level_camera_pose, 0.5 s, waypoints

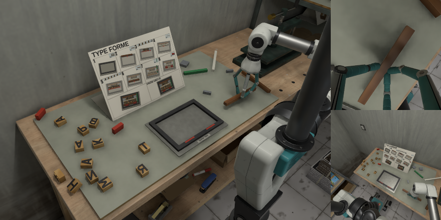R 404 801 1013, 0 100 0, 64 0 -77, 13, tips 0 -20 199, 4 7 198, -7 7 197. Base. Camera 854, 4 67 74, 100 -5 0
R601700503500600500564500423013t500500500i500500500m500500500 B500500500

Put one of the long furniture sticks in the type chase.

R581693496500600500564500423000t500515496i497484496m502491498
